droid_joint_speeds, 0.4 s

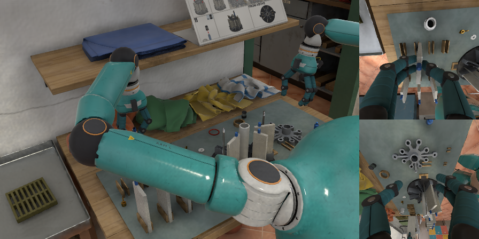R joints 98 93 -49 117 117 -90 -128, 428 -251 188, 0 26 -97, -100 0 0, 69, tips 0 -44 146, 12 42 147, -12 43 146. L joints 124 80 -80 93 -73 97 -55, 531 294 196, 0 0 -100, -11 -99 0, 4, tips 0 11 145, 12 -10 146, -12 -10 146. Torso joints 382. Base. Camera -257 574 753, 74 -41 -53, -51 -86 -6

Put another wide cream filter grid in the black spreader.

[0.00, 0.00, 0.00, 0.00, 0.00, 0.00, 0.00, 0.45, 0.000, 0.000, 0.000, 0.000, 0.000, 0.000, 0.000, 0.000, 0.000, 0.05, -0.08, 0.12, 0.05, 0.04, 0.11, -0.52, 1.00, 0.000, 0.000, 0.000, 0.000, 0.000, 0.000, 0.000, 0.000, 0.000, 0.000, 0.000, 0.000, 0.000]
